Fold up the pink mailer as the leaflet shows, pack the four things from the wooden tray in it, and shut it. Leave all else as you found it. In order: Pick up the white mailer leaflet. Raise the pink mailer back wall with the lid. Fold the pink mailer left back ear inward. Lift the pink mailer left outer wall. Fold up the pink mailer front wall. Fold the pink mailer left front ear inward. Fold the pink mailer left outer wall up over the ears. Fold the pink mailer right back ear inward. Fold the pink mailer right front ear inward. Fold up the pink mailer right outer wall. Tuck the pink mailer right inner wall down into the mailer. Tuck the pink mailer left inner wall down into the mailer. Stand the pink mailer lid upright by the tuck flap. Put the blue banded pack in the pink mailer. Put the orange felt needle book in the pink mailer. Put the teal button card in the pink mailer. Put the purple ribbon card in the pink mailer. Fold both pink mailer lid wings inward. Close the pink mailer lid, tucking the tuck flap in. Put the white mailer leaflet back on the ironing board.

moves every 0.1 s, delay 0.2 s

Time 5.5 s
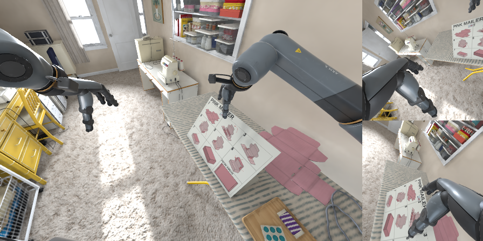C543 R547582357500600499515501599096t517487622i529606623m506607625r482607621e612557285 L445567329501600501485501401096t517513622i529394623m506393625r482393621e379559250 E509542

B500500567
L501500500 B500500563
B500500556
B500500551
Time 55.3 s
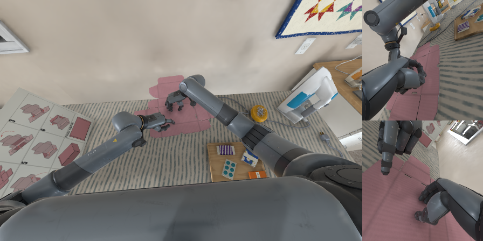C559 R496661363501600500400501509029t516522623i525567624m506569624r485570621e571606293 L481653328511599511428516432000t535423595i530390621m506460565r487462560e401607240 E495559

L501507520501486500500
L499512522500491501500
Rt500503500 L498517520
L497521517500500500500
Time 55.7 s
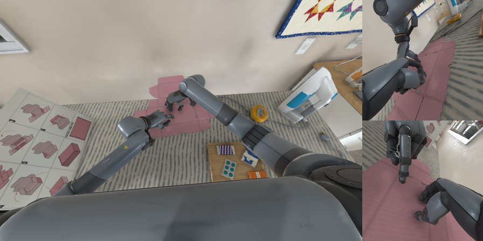C559 R496661363501600501400501509029t516522624i525567624m506569624r485570621e571606293 L482656335511598516444519419000t535423595i530390621m506460565r487462560e411614236 E495559

Ri500503501 L497521513
L499514508
hold
hold
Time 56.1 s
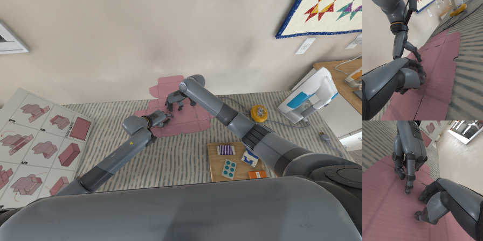C559 R496661363502600500400501509029t516522624i525566624m506569624r485570621e571606293 L481663340511598516444519419000t535423595i530390621m506460565r487462560e413615240 E495559

L499501502
Rt500502500
R502514499
Re501507497 Le499505500
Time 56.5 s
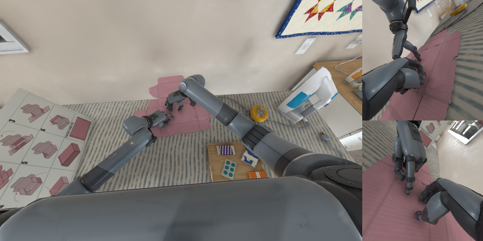C559 R496661363501600501400501509029t516522624i525567624m506569624r485570621e571606293 L481663340511598516444519419000t535423595i530390621m506460565r487462560e413615240 E495559

Re502512498 L500500502e498509501
Re503514498 Le497512501
Re504516499 Le496513502
Re504518499 Le496515503
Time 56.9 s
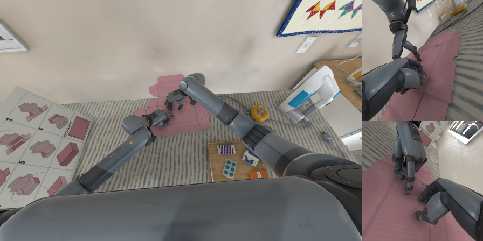C559 R496657363501600501400501509029t516522624i525567624m506569624r485570621e572606293 L481660340511598516444519419000t535423595i530390621m506460565r487462560e413615240 E495559

Re503519499 Le496516503
Re503519499 Le496516504
Re504519500 Le495516504
Re503519500 L499501502e496516504
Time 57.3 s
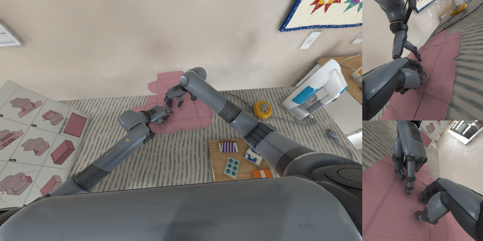C559 R496649363501600501400501509029t516522624i525567624m506569624r485570621e573604294 L481651340511598516444519419000t535423595i530390621m506460565r487462560e411614241 E495559

Re503518500 Le497516504
Re502516499 L500502503e497513504
Re502513499 Le498511504
Re502510498 Le498508502
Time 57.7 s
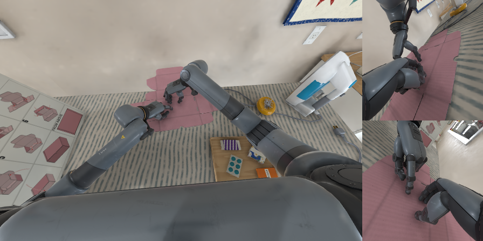C559 R496641363501600501400501509029t516522624i525567624m506569624r485570621e574603295 L481644340511598516444519419000t535423595i530390621m506460565r487462560e409612242 E495559

R502515500
hold
hold
hold
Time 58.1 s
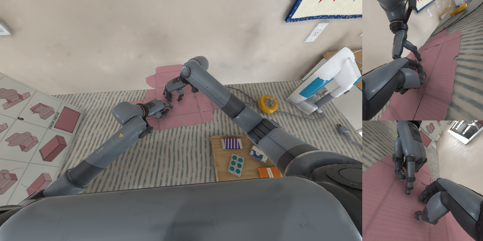C559 R496639363501600501400501509029t516522624i525567624m506569624r485570621e575602296 L481641340511598516444519419000t535423595i530390621m506460565r487462560e409612243 E495559

L500480491500500499500
L497459480
L483458479
L470467487498500501500
L466477506496498502500
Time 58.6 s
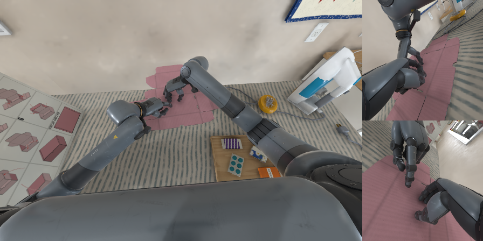C559 R496639363501600500400501509029t516523624i525567624m506569624r485570621e574602296 L480630334512598517444521420000t535423595i530390621m506460565r487462560e404609240 E495559

L468486527496495502500
L473493544496493502500
R502513499 L478496554497492502500
R501503498 L480497558497491501500
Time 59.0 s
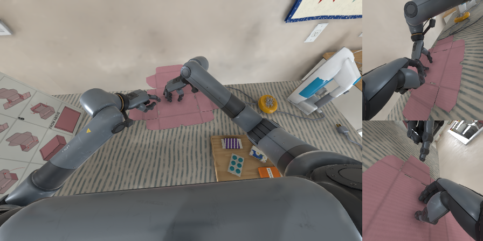C559 R496639363501600501400501509029t516522624i525567624m506569624r485570621e575602296 L466620339509599513448516416000t535423595i530390621m506460565r487462560e398603246 E495559

R500492494 L480499558498490501500
R497490484i500502500m500501500 L485503556499491500500
R493494473 L490508553500492497500
R492499468t500499500 L497514553502492494500
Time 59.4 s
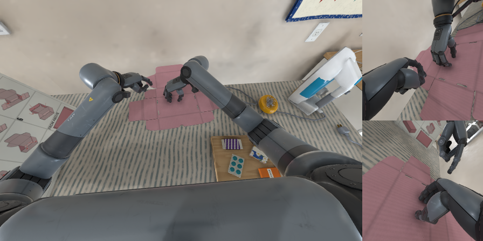C560 R496636360502600500400502509029t516524624i526569625m506569624r485570621e576603293 L457619362506599510460511409000t535423595i530390621m506460565r487462560e403600263 E495559

R492500470 L502521553503493492500
R493505476 L505524554503494491500
R495509482 L505525555504493491500
R498514489 L505524555504493491500
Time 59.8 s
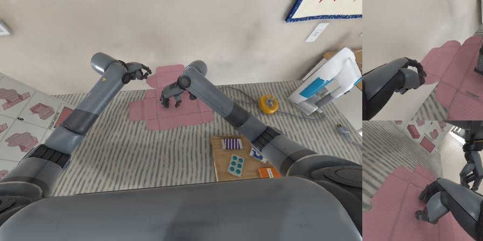C559 R493636347502600500400502509030t516523624i526570625m506570624r485570621e579607288 L456626387515598512471515406000t535423595i530390621m506460565r487462560e414600277 E495559

R500517495 L504523549504494492500
R502515497 L503514530503496495500
R502515498t501501500i500502501 L501507511
hold
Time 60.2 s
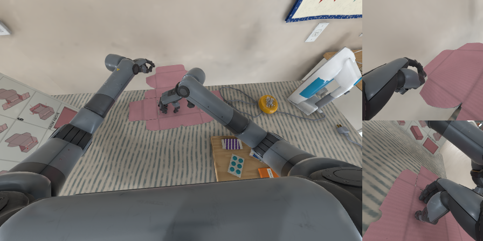C559 R491639344501600501400501509030t516523623i526569624m506570624r485570621e579609286 L458635409526595517482522404000t535423595i530390621m506460565r487462560e426595290 E495559

hold
Rt502501500
Ri500503501
L500503502
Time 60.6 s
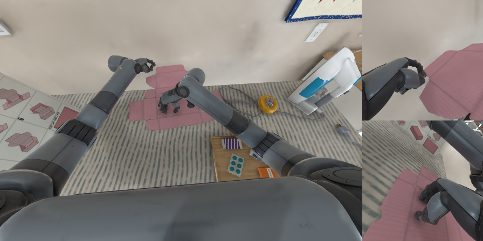C559 R491639344501600501400501509030t516522623i525568624m506570624r485570621e579609286 L459635410526595518483523404000t535423595i530390621m506460565r487462560e427595290 E495559

Rt503502500i500503501 L500503503
Rt503502501i500504502
L499502502
L499502502
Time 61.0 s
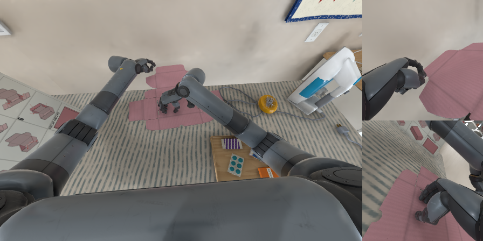C559 R491639344501600501400501509030t516523623i525568624m506570624r485570621e579609286 L459636410526595518483523404000t535423595i530390621m506460565r487462560e427595291 E495559

Rt503502500i500505501
hold
Rt504502500i501506501 Lt507496499i501493496m500502509r500501502
Lt516489495i502481489m500490541r501500525
Rt504502500 Lt520483489i503477485m500442559r498468557
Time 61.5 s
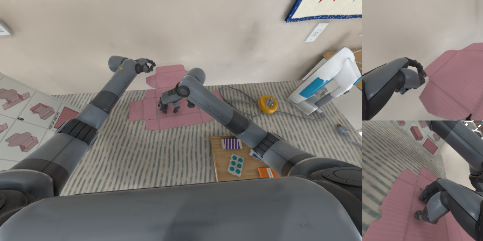C559 R491638344501600501400500509029t516523624i525569625m506570624r485570621e579609286 L459636410526595518483523404000t537422595i530388620m506460567r487463560e427595291 E495559

Lt515479482i503478483m500394530r493412546
Lt505484484i502487488m500401493r491396508
Ri501506501 Lt500491490i501492492m500445475
R501515498t505502500 Lt498497497i500499498m500488490r498481489
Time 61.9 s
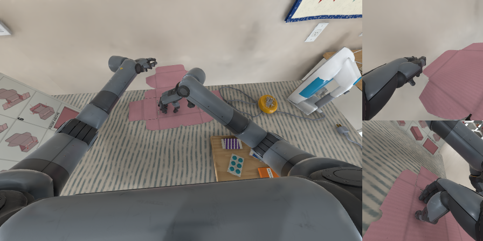C559 R491638344500600501400500509029t516524624i526569625m506570624r485570621e579609286 L459636410526595518483523404021t560400578i533361601m506365617r481384617e427595291 E495559

Lt501500499i499511508m500506504r500500499
Ri501506501 Lt505503501i496534515m500527514r502515509
Lt507505503i495549507m500547511r503534510
Lt505505503i496541498m500549500r504544505
